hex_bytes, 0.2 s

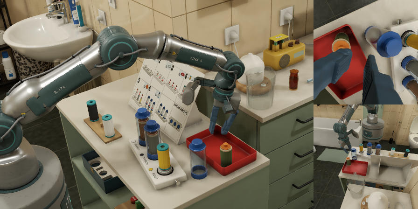R 111 883 1323, -23 97 3, -96 -24 15, 24. Base. Camera 1838, -5 50 86, 100 10 0

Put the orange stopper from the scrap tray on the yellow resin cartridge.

7AD71C8757C57D3865BB8800800800
